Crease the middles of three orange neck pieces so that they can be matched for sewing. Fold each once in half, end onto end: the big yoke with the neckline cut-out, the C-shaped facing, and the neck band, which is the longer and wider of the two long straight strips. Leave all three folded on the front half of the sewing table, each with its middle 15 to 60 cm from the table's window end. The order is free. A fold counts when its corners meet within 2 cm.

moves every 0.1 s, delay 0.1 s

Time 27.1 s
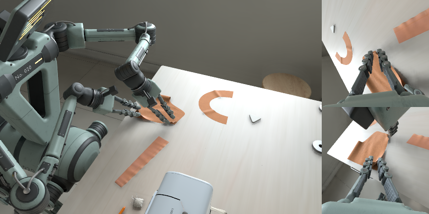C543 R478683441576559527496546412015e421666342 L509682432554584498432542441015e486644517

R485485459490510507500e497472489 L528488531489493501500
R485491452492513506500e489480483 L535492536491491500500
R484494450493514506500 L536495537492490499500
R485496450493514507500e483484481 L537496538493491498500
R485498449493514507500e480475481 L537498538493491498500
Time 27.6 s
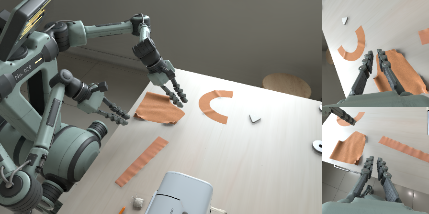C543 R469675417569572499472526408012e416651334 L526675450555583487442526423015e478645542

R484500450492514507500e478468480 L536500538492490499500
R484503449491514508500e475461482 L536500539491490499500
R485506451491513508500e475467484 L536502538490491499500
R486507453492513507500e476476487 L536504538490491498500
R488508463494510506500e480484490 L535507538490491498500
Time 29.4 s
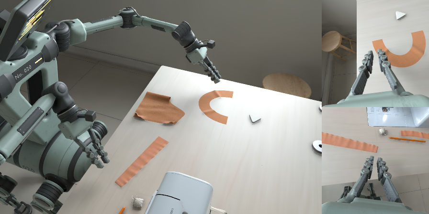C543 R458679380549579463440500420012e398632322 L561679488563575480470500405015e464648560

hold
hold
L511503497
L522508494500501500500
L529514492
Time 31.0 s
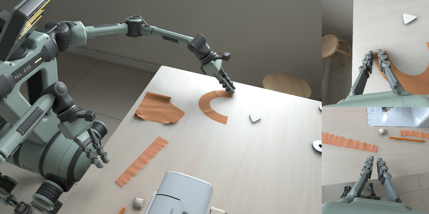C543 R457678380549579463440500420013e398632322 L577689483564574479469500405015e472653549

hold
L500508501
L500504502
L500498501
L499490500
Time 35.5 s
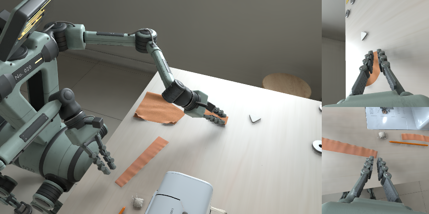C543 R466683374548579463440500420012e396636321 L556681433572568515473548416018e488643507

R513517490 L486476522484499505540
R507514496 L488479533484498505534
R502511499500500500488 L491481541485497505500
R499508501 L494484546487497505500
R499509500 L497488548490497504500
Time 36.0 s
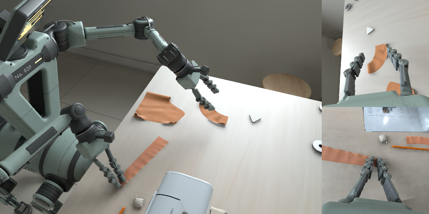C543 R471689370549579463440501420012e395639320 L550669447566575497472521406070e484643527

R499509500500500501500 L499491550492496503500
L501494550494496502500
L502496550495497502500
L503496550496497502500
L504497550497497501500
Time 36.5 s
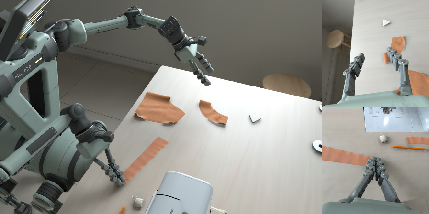C543 R471689371550578463440501420001e395640320 L548664474563576488477504403070e471643552

R498507499e501499500 L504498548498497501500
R498503499e500496500 L504499545499497501500
R498498499 L504500538500497500500
R500490500 L502500522
R501484502 L501499507
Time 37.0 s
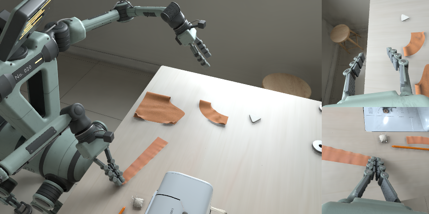C543 R470689370549579463440501420001e395638320 L550663500563577489482500402070e458642567

R501489502
hold
hold
L500500500
hold
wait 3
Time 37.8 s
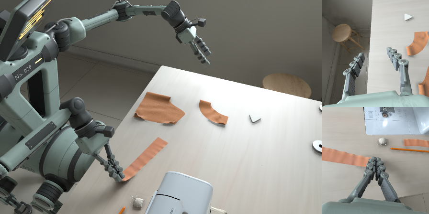C543 R471685371549579463440500420001e396636321 L550663501563577489483500401070e457642568

hold
R505491506496500503500
R511483514492500506500
R517478523489500508500e548471531
R520477528488500509500e550454542
R524482532487500510500e548448552
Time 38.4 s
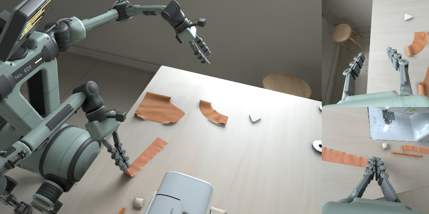C543 R476677378541578453440484421001e409629329 L550662501563577489483501401070e457642568

R527490535487500510500e544450562
R528497537487500510500e539459569
R528502537488499509500e533468574
R528509536489499508500e529485570 L500500500
R526516533490499508500e526502565
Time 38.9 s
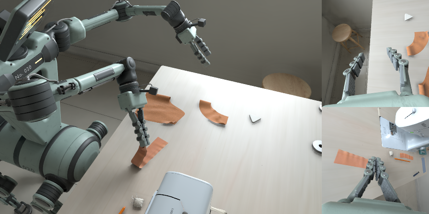C543 R493675400525569432446452431001e436604372 L550662501563577489483500401070e457642568

R523520530490499508500e523515559
R521520527490499508500e520524553
R517520523492499506500
R514518519495499504500
R510515514497499502500
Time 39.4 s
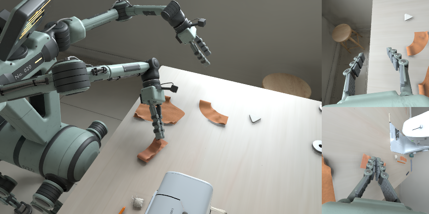C543 R503684413517560422453435440001e444613397 L550663501563577489483500401070e457642568

R507512509499499501514
R504507504500499500512
hold
R500501501
hold
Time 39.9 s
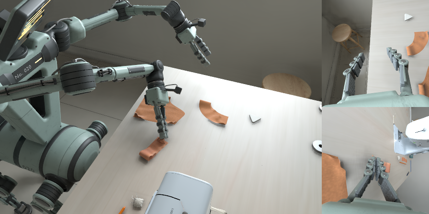C543 R506688417516559421455433441006e446619404 L550663501563577489483500401070e457642568

hold
hold
hold
hold
R500500501501500500500
R502494506504500497500
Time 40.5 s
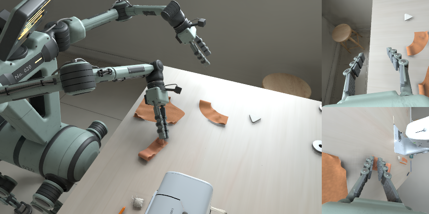C543 R506688417516559421455433441013e446619404 L550663501563577489483500401070e457642568

R502486512508500494540
R498477513511499492540
R494473510514499491540
R490474506515497492540
R487478503515494493540
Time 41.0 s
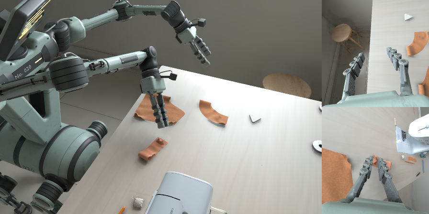C543 R504678422526571434448453429021e443611397 L550663501563577489483500401070e457642568

R486481500515492494540
R486483499513490495531
R486485498511488496500
R486487497510487496500
R486490495509485497500
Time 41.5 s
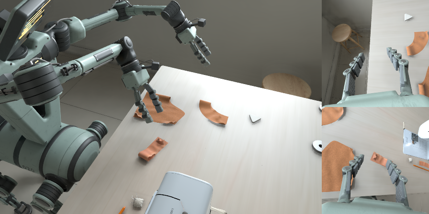C543 R495667422547580463463480409070e432600369 L550663501563577489483500401070e457642568

R486492493508484497500
R486493492507484497500
R486495492506484498500
R486496491505484498500
R486497489505484498500
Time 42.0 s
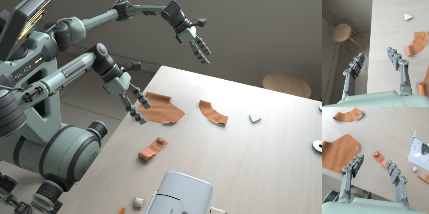C543 R488664418558581488490493401070e421602350 L550663501563577489483500401070e457642568

R486497489504483498500e468512465
R486498488503483499500e467513468
R487499488502484499500e469514473
R490500490502487499500
R494500494502493500500
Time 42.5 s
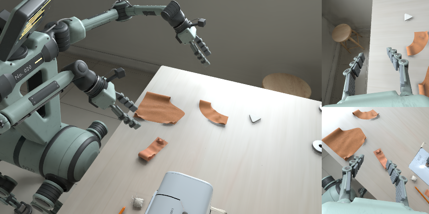C543 R480662411560578514523499403070e401610329 L550663501563577489483500401070e457642568

hold
hold
hold
R506504497500493500460
R512507495500486500460
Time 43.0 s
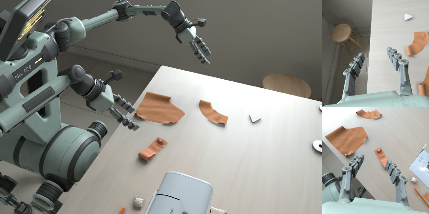C543 R480663411560578517527500404070e400611328 L550663501563577489483500401070e457642568

R515510494500483500460
R515512494500483500500 L500500500
R516514494500483499500
R517517493500483499460
R519522494500483499460
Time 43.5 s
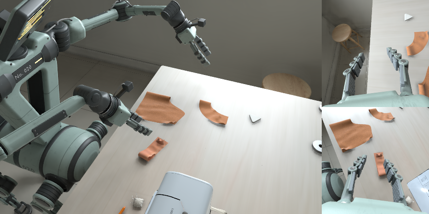C543 R488669408551578535556500417048e399621324 L550663501563577489483500401070e457642568

R520526495500485499460e511520502
R519528497500490499500e511516503
R517528501500494499500e513515505
R514523506e513511506
R511517510e514506508
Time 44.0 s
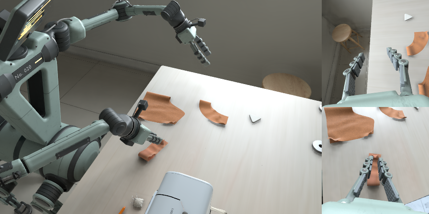C543 R499685407543578546573500431003e406632326 L550663501563577489483500401070e457642568

R509511511
R507509510
R505508507500500500500
R504507504
R502505502
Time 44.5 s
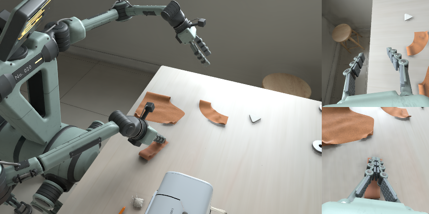C543 R503689412543578546572500431000e411634330 L550662501563577489483500401070e457642568

hold
hold
hold
hold
hold
R499494501
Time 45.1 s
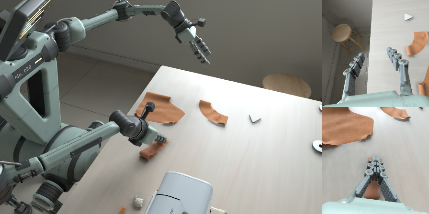C543 R503689412544577546572500431000e411634330 L550662501563577489483500401070e457642568

R497483505
R494477517500502500500
R491479529499503501500
R489484538499504501500
R486489542499505501500e517478518
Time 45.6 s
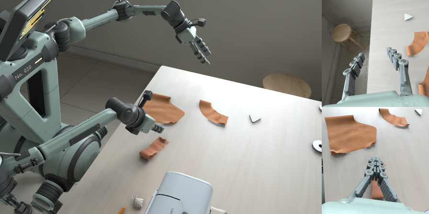C543 R501681419544578544571500429000e414628332 L550662501563577489483500401070e457642568

R482495542500506500500e517480520
R479500540500506500500
R477505536500506500500
R477508531500505500500
R479512524501503501500
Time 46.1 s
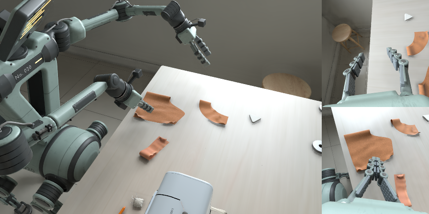C543 R490679441548579538562499422000e423619343 L550663501563577489483500401070e457642568

R481515515501502501500
R485516505e503506502
R488516497e498505496
R490512493500500500500
R490507493
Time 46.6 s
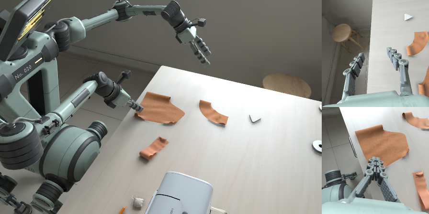C543 R480688447549579536559500419000e426622345 L550663501563577489483500401070e457642568

R492506495
R495506496
R497505498
hold
hold
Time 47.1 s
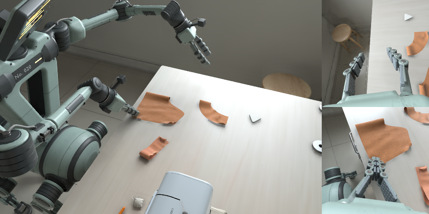C543 R477689445550578537559500420000e424623343 L550662501563577489483500401070e457642568

R499493498
R498480496499500501540
R498468489500500500540
R497464480500501500540e476478485
R498464470500504500540e470478482
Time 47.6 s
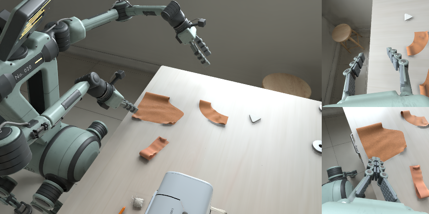C543 R476682443550579536559500419000e420619340 L550663501563577489483500401070e457642568

R499467465500508501540
R501473464500513501540
R503479465500516500540
R504485469500516500532
R503491475499514500500
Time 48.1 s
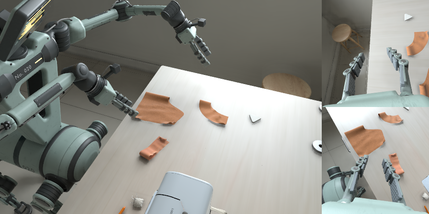C543 R477664423556579525541500409060e404610330 L550663501563577489483500401070e457642568

R502496486499508500500
hold
hold
hold
hold
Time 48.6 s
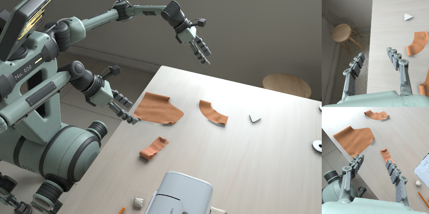C543 R477663417558579519531500405070e402609330 L550663501563577489483500401070e457642568

hold
hold
hold
hold
hold
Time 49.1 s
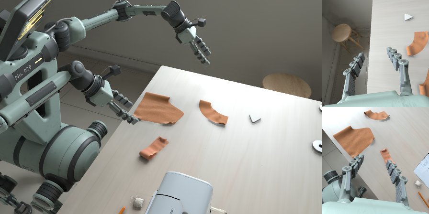C543 R477663418558579519531500405070e403609330 L550663501563577489483500401070e457642568

hold
hold
hold
hold
hold
hold
hold
hold
hold
R500499500
hold
R500500500
done
